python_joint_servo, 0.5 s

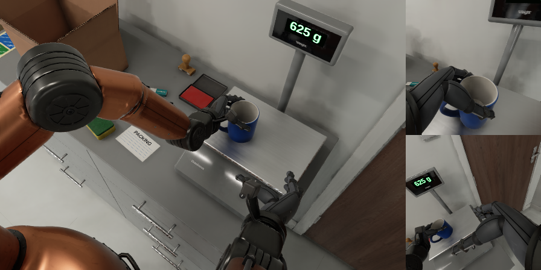R joints 21 4 4 143 -29 -27 79, 451 -213 1177, 54 70 -46, 69 -68 -23, 81, tips 13 -10 103, 18 89 104, 3 90 105, -11 90 102. L joints -33 65 -19 94 34 -36 48, 648 -52 1038, 58 -58 -57, -71 -71 -1, 76, tips 13 9 103, 18 -81 106, 4 -78 106, -10 -76 102. Torso joints 230. Camera 174 -274 1705, 44 33 -83, 61 -79 1
right.servo_j([0.366, 0.069, 0.064, 2.488, -0.510, -0.463, 1.370])
right.gripper.move(0.081)
right.move_thumb(0.013, -0.010, 0.103)
right.move_index(0.018, 0.089, 0.104)
right.move_middle(0.003, 0.090, 0.105)
right.move_ring(-0.011, 0.090, 0.102)
left.servo_j([-0.575, 1.134, -0.337, 1.637, 0.591, -0.629, 0.830])
left.gripper.move(0.076)
left.move_thumb(0.013, 0.009, 0.103)
left.move_index(0.018, -0.081, 0.106)
left.move_middle(0.004, -0.078, 0.106)
left.move_ring(-0.010, -0.076, 0.102)
torso.move(0.230)

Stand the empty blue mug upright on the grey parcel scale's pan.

right.servo_j([0.366, 0.068, 0.064, 2.488, -0.511, -0.463, 1.372])
left.servo_j([-0.571, 1.137, -0.334, 1.638, 0.588, -0.626, 0.833])
left.gripper.move(0.081)
left.move_thumb(0.012, 0.025, 0.095)
left.move_index(0.018, -0.104, 0.095)
left.move_middle(0.004, -0.099, 0.101)
left.move_ring(-0.010, -0.099, 0.097)
